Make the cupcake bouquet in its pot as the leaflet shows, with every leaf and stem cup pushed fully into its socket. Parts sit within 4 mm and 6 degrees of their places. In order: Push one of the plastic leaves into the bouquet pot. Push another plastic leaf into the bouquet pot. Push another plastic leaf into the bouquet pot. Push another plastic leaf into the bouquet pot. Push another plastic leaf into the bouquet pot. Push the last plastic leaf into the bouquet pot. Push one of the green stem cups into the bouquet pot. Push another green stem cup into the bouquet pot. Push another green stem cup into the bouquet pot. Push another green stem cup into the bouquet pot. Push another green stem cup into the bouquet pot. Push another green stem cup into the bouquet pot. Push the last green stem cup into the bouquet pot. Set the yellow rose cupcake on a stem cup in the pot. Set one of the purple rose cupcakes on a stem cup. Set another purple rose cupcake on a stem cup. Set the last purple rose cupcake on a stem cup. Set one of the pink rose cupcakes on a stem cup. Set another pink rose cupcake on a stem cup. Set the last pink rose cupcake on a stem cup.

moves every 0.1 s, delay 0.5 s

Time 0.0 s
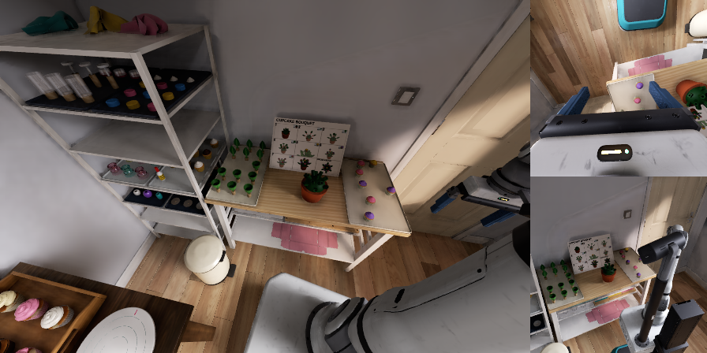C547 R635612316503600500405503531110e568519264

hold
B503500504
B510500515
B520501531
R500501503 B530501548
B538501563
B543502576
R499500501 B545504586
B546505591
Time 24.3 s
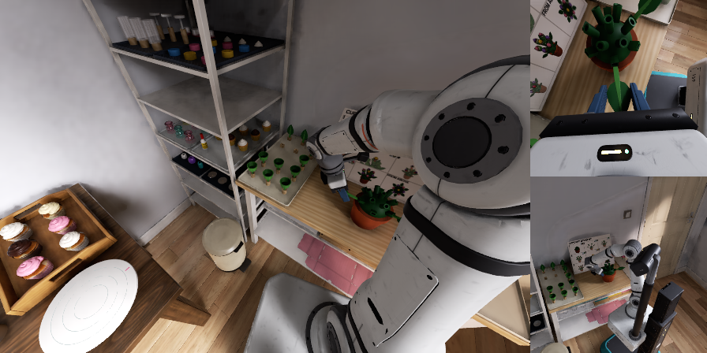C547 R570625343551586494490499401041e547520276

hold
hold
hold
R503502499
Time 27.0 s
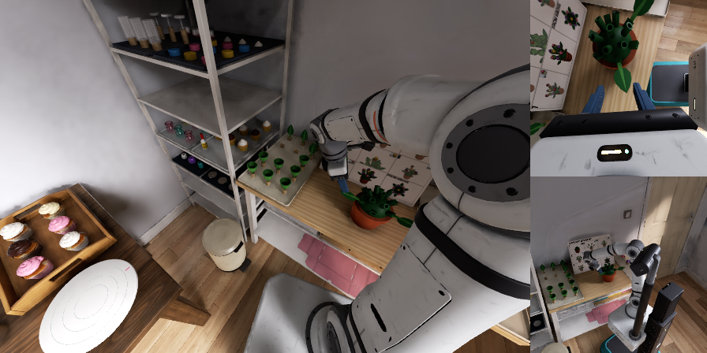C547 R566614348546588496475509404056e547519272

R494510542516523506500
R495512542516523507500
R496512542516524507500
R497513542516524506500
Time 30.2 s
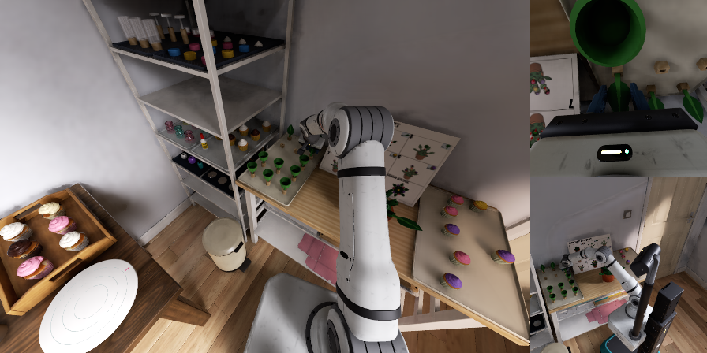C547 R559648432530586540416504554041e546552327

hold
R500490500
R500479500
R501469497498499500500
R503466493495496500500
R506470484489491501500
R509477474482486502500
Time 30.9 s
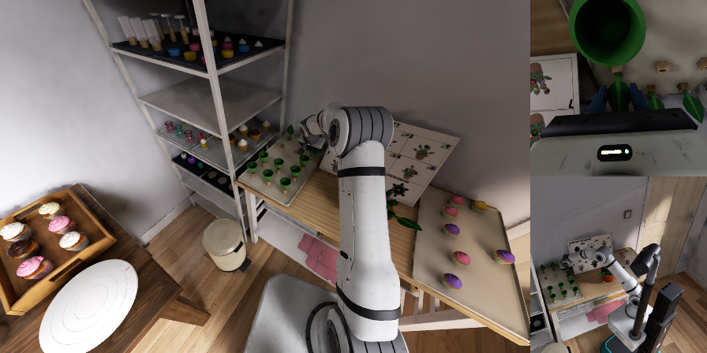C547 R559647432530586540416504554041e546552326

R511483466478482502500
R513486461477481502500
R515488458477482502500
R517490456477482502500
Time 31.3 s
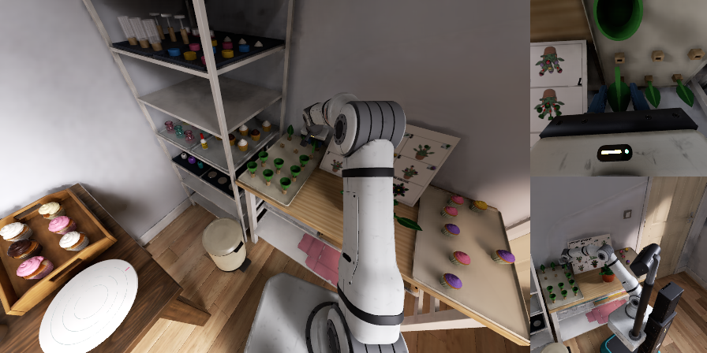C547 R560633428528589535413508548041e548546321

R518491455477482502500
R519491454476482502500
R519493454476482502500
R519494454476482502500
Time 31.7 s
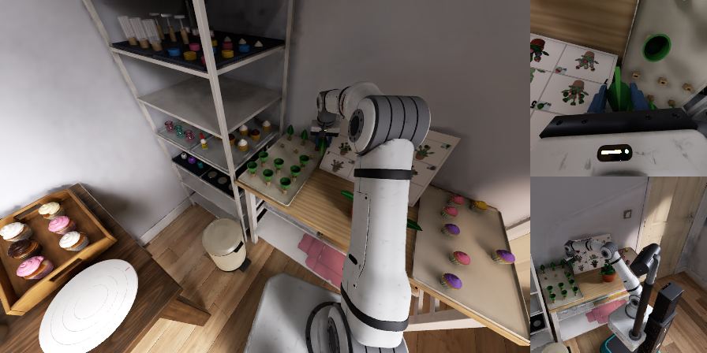C547 R566627413519598511403517518041e553543318

R518496456477482501500
R517498459478483501500
R516502463481486501500
R515505469486489501500
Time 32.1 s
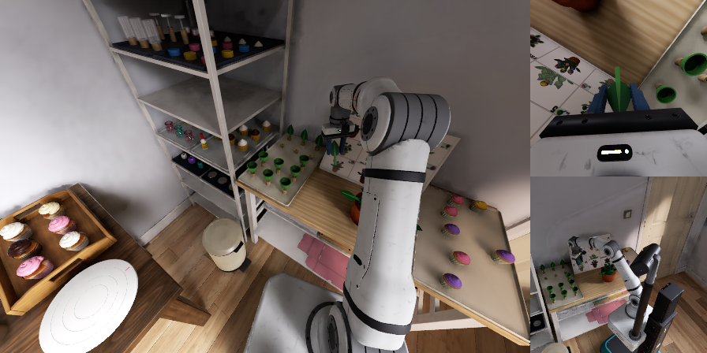C547 R574623393517597483402515486041e557541316

R510506478492494500500
R506505486
R503503492
R502502495
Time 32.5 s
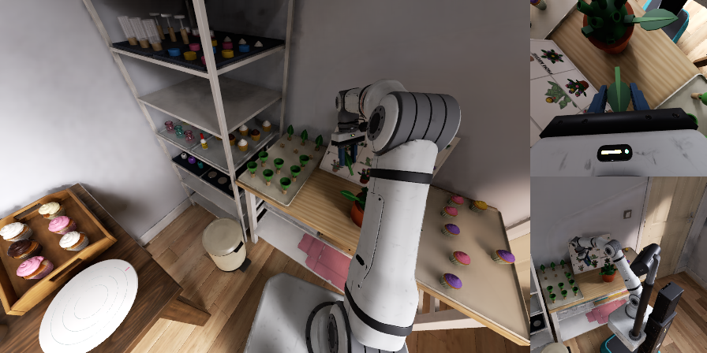C547 R582622376523588459409504459041e558541315

R501502498
R501502499
hold
hold
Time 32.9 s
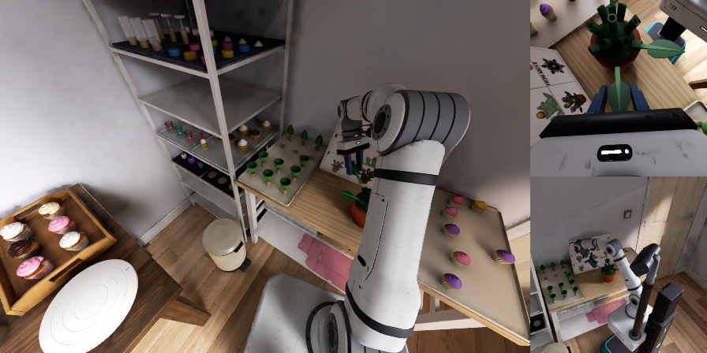C547 R585624369525585454411501454041e559539313

R500499499
hold
hold
R501501499
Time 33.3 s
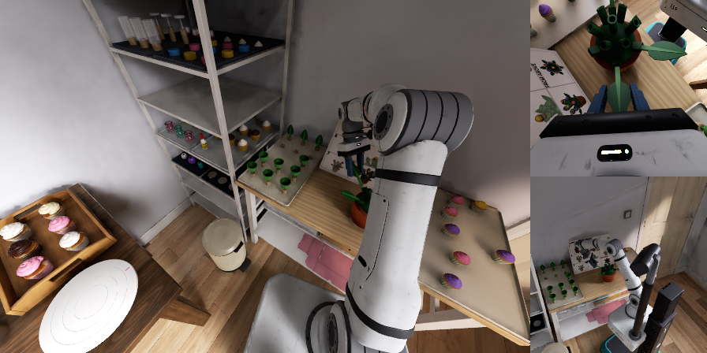C547 R586625369525585454411502454041e559539313

R502502497501499501500
R502502496
R502502496
R502503495
R502504494
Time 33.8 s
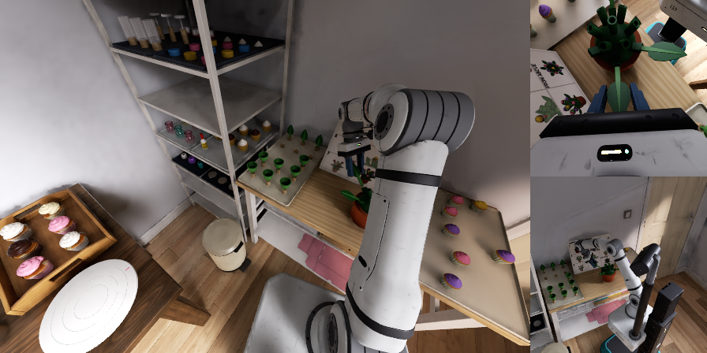C547 R586625368525585454411502454041e559539312

R502502496
hold
R500500500
hold
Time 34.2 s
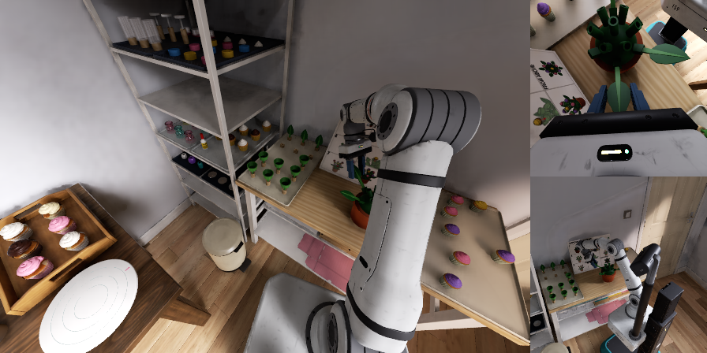C547 R587626367525586455412501453041e560538311

R500500499
R501501496
R503503494
R503503494
R502503495
R502502496
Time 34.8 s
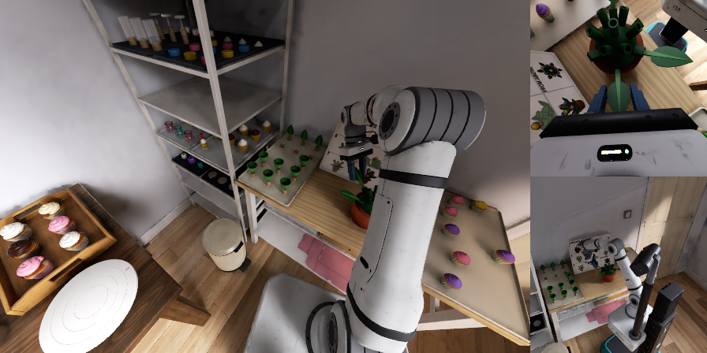C547 R587627365525586455412501453041e560538311

R502501497500500500515
R501501498500500500511
hold
hold
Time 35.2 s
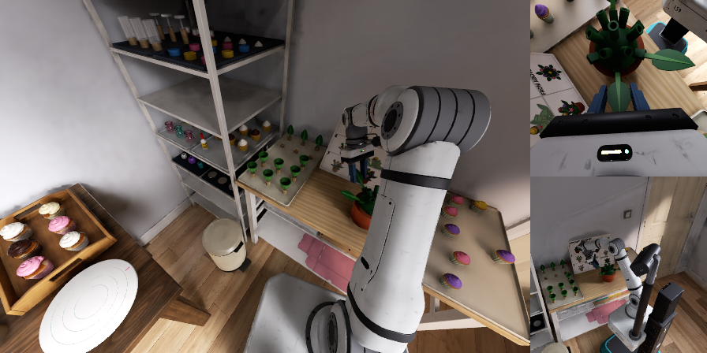C547 R588628363525586455412501453041e560537309

hold
hold
R498490505
R494479513501501500500
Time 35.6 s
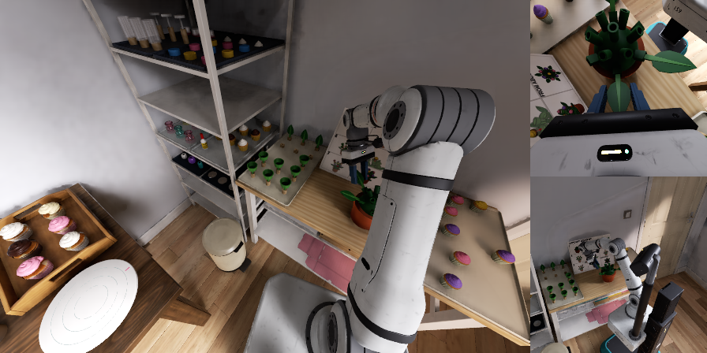C547 R589629362525586455412501453049e561537309

R488475525507505499500
R484477535514510498504
R480484542519513498500
R479492547523516498500
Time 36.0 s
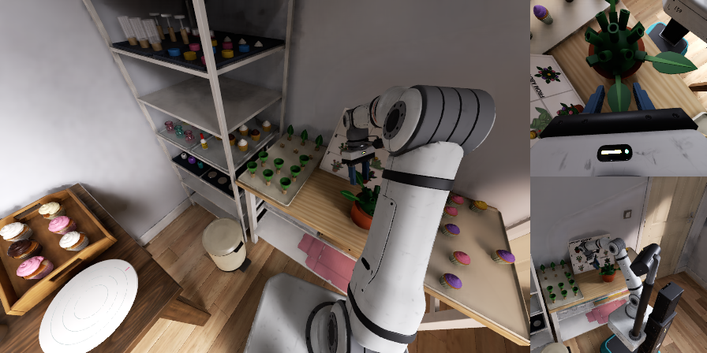C547 R589627363525586455412501453052e560537309

R478499550525517498500
R478503551526517498500
R478505552526517498500
R478506553526517498500
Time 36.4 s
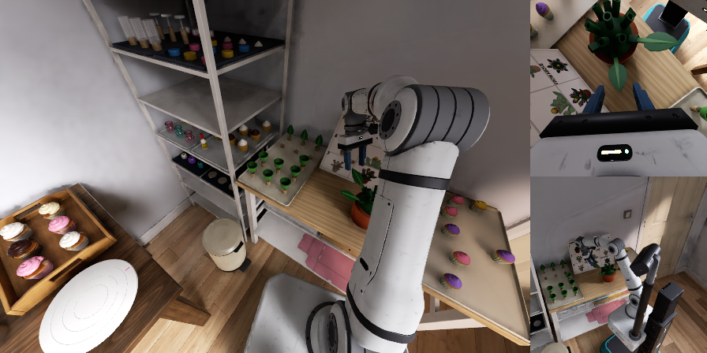C547 R582618377522592468406510466052e558536309

R480509553526517498500
R483511553527517498500
R487514553527517498500
R492518551526517498500
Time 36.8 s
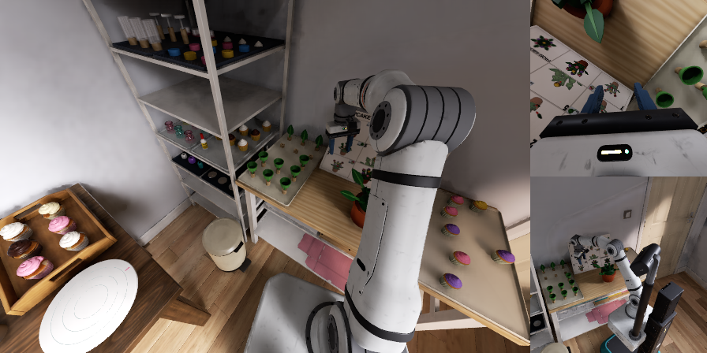C547 R572618399520598499402520497056e554537311

R498521545524516498500
R503523539522514498500
R506524532517510499500
R509525526511506499500
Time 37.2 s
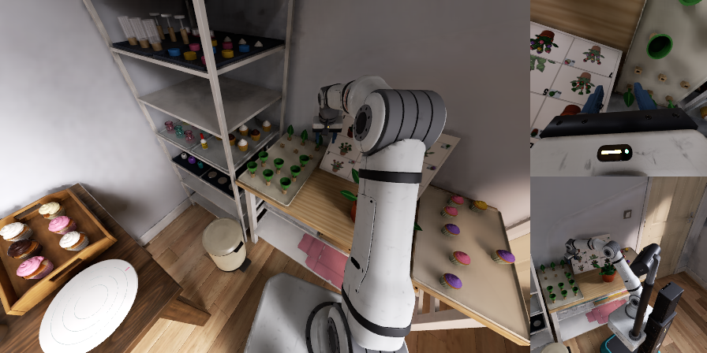C547 R564623421526592530406517530056e550541315

R510522519506503499500
R508517513
R505509506
hold
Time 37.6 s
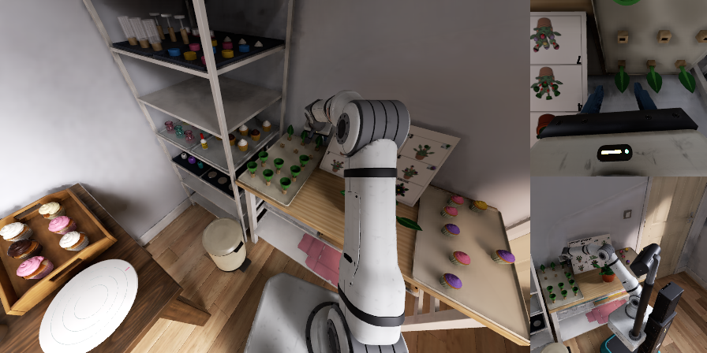C547 R564633438536579549415506552056e548549324

hold
hold
R503508505
R506515510
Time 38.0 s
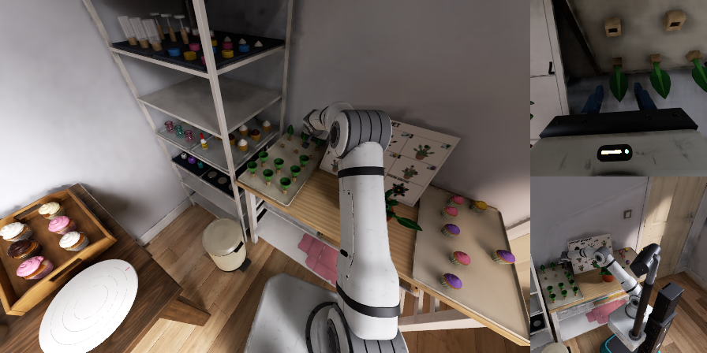C547 R567640444538576552417504555056e548556329

R508518512
R507513510501500500460
R504508506501500500460
R502505502500500500460
R501502501500500500460
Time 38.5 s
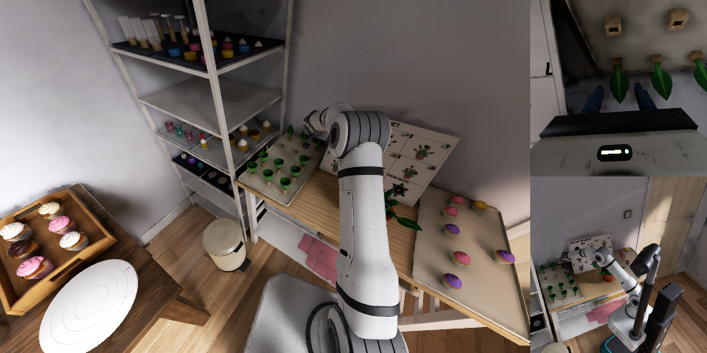C547 R568642446538576552416504555056e549559332

R500499500500500500460
R500499500500500500490
R499499500500500500490
R500500500500500500490
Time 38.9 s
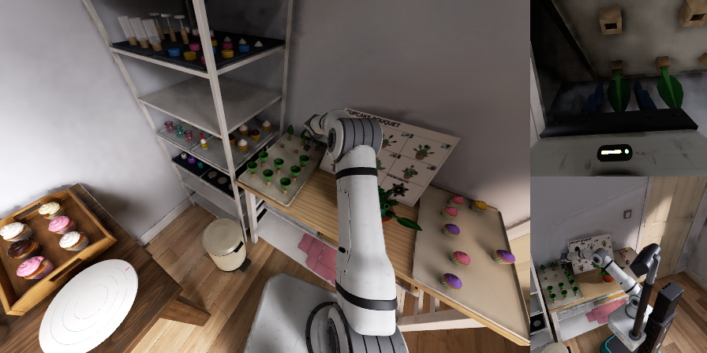C547 R570648450538576553416504555049e550563335

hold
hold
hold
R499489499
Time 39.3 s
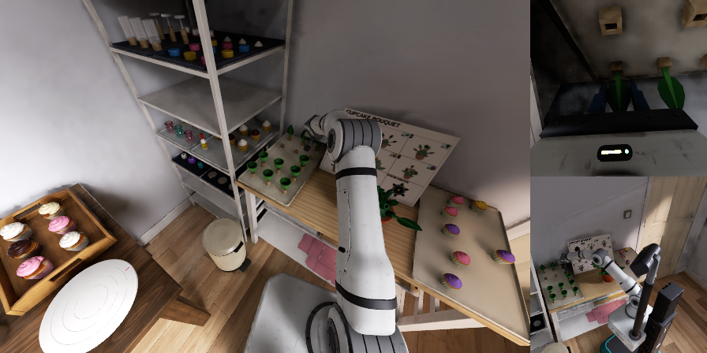C547 R571648450538576553416504555041e550563335

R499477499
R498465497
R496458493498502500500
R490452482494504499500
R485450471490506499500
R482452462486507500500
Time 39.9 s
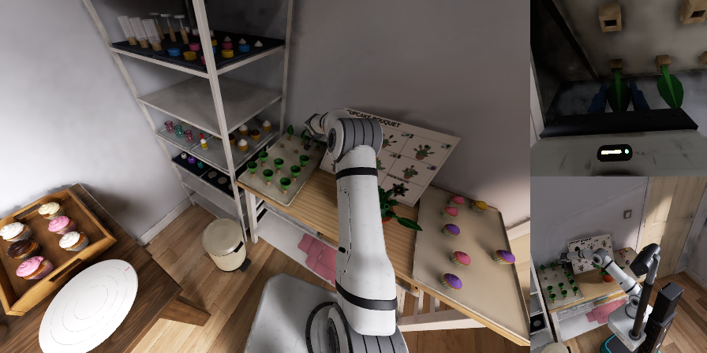C547 R570643450538576553416504555041e550561333

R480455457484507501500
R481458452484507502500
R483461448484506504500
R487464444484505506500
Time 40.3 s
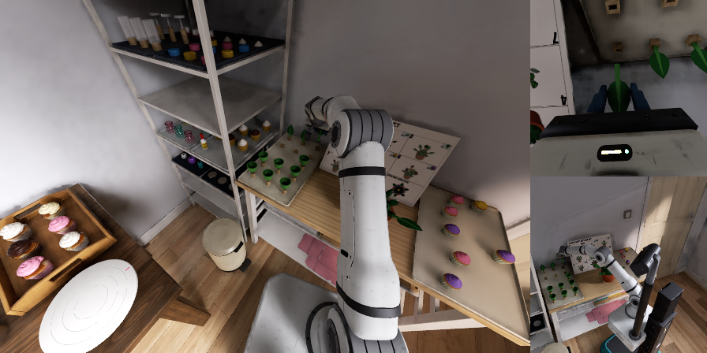C547 R567624443541579545419509559041e547552326

R491468441484505507500
R498473438484504508500
R507479438484503510500
R519488440484503512500
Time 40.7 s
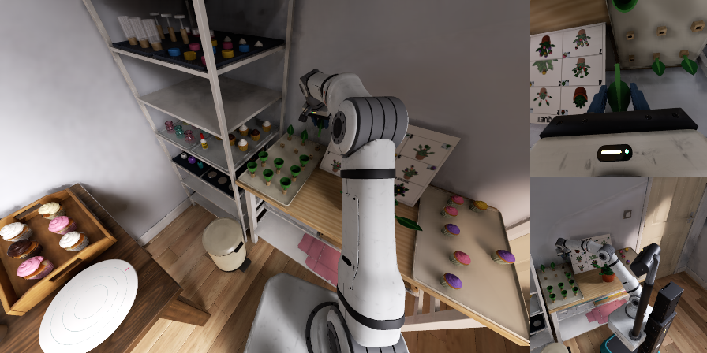C547 R559605423542588522425520562041e544542317

R529498444485502513500
R538509452487501515500
R545517460488501516500
R550523470489500516500
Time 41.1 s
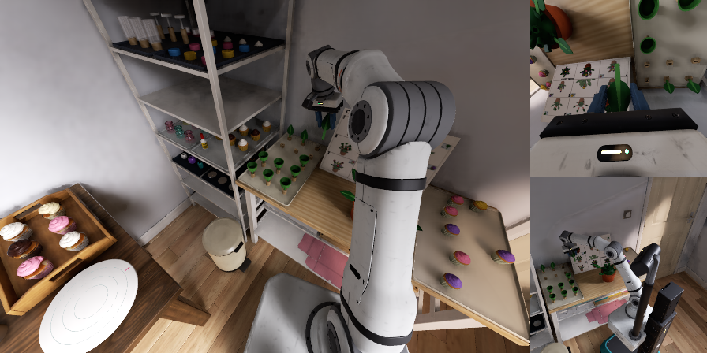C547 R559593397532595499425526561041e547532303

R551527479491499517500
R551530485494499517500
R551532491496499515500
R551534496497498511500
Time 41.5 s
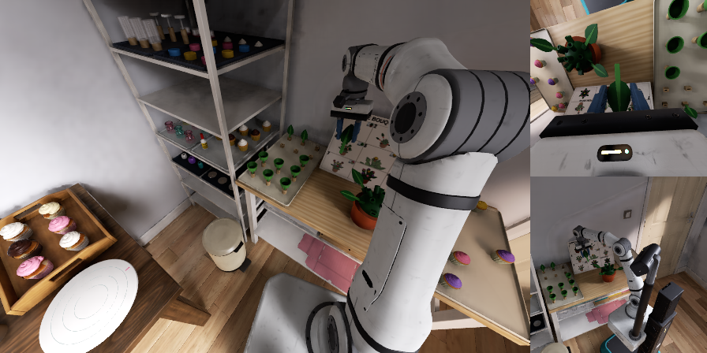C547 R574595377511597480421521558041e556528296

R549535499498499507500
R542532499
R532527498
R516518496
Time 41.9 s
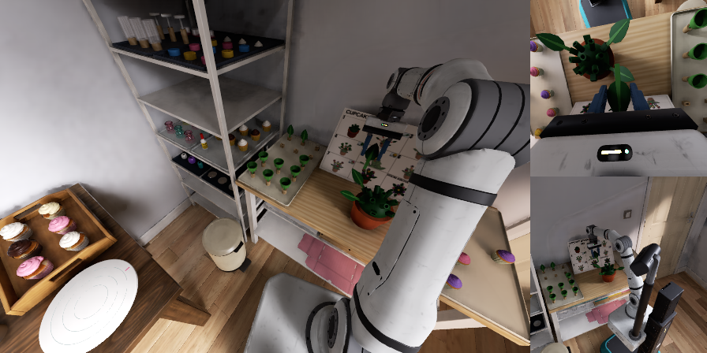C547 R597608370487594470417506555041e571534303

R503510495
R498505495
R499503496
R500501498
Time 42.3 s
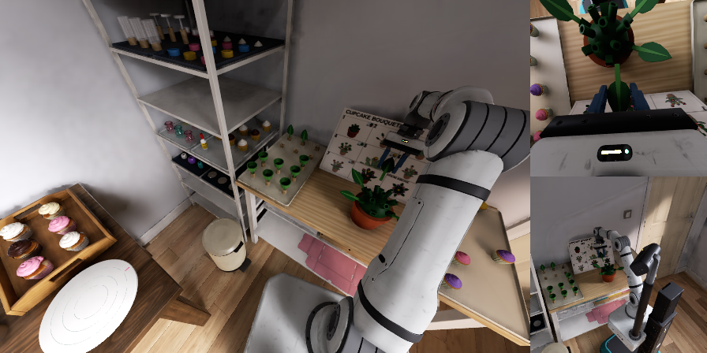C547 R615622370481593468416502554041e583544310

R499500498
R499500499
hold
hold
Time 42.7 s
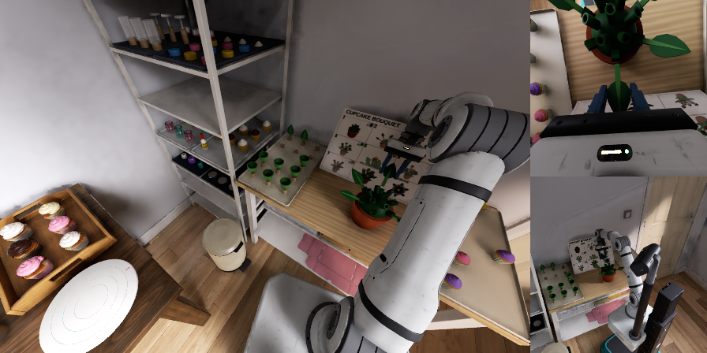C547 R616625368482593468416502554041e584544309

R499501498500499500500
R498502497
R498502497
R498502496
R497503495
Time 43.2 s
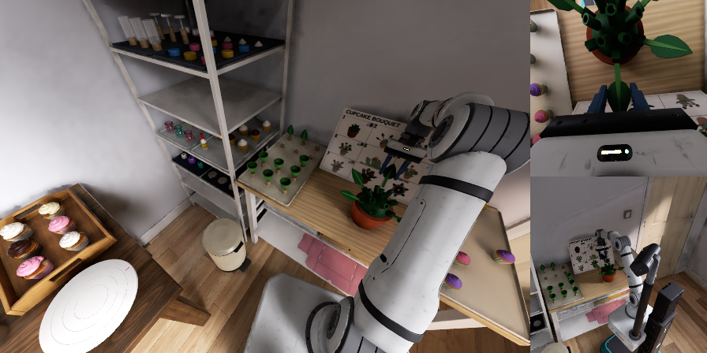C547 R616625368482593468416502554041e584543309

R496503494
R497502496
hold
hold
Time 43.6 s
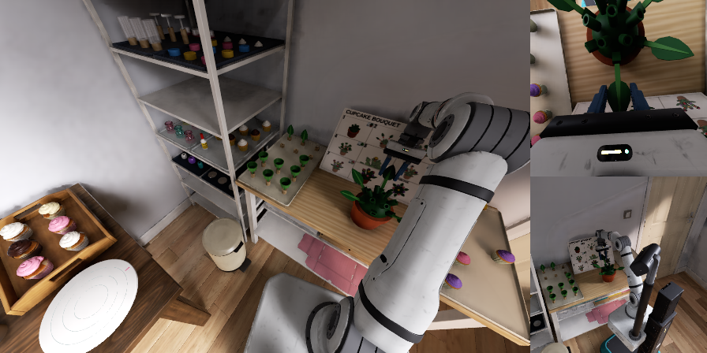C547 R615626366482593468415502553041e583543308

R498501497
R495502494
R495503494
R497503495
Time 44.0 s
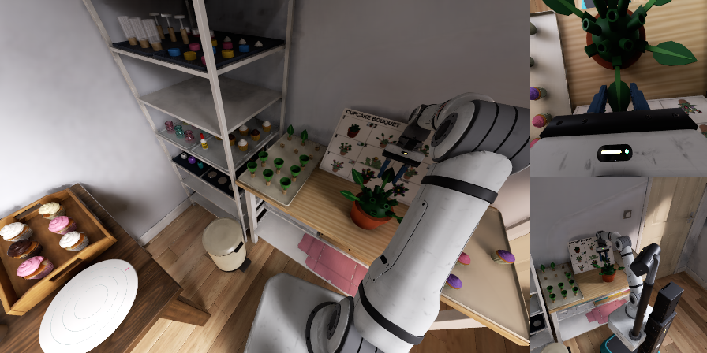C547 R614627364482593468415502553041e582541307

R498502496
R498501497500500500514
R498501498500500500511
hold
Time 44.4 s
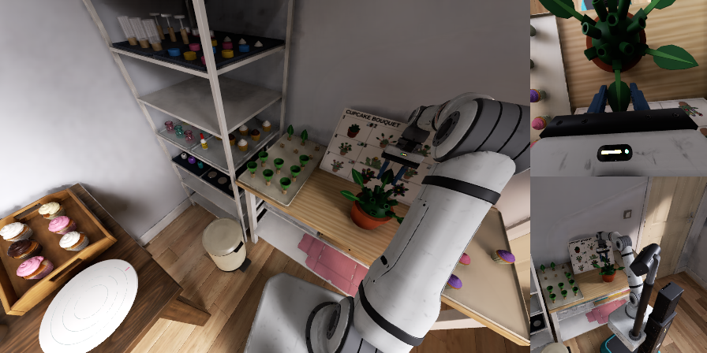C547 R613628363482593468415502553041e582540306

hold
hold
hold
hold
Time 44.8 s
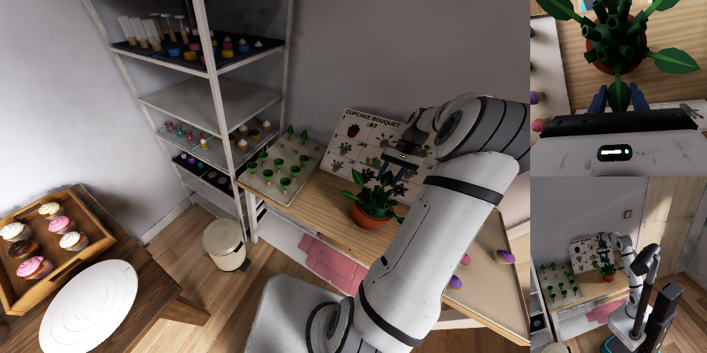C547 R612629362483593468415502553041e581539305

hold
hold
hold
R503488503
R505477508500499500500
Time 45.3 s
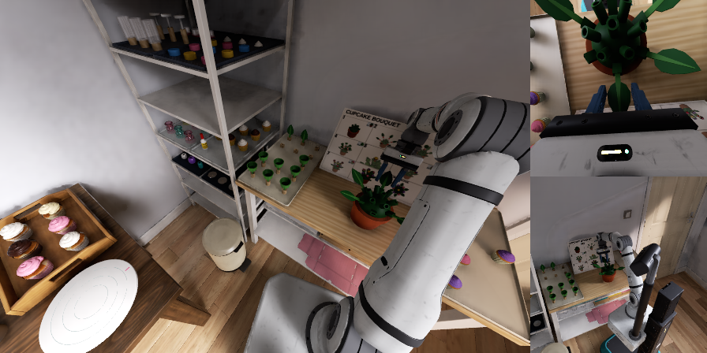C547 R612629362482593468415502553052e581539305

R499474517502492498500
R490477524503483496504
R483484526504477494500
R481493525504473493500
R478498525504471493500
